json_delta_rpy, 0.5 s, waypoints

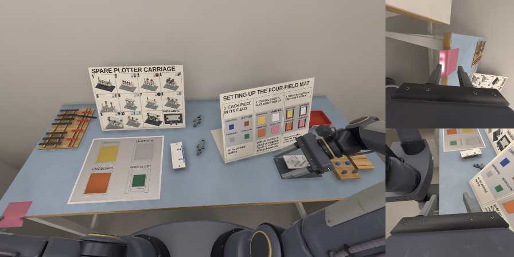R 293 -305 170, -1 73 -68, 100 0 -1, 65. L 195 629 26, 82 0 -58, 58 0 82, 40. Base. Head -3 50. Camera 47 -4 664, 64 -3 -77, -5 -100 0

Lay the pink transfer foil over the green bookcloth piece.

{"right": {"position": {"x": 0.3, "y": 0.5, "z": -0.1}}, "left": {"position": {"x": 20.4, "y": 0.2, "z": -17.3}, "rotation": {"roll": 0.0, "pitch": 0.1, "yaw": 0.0}}}
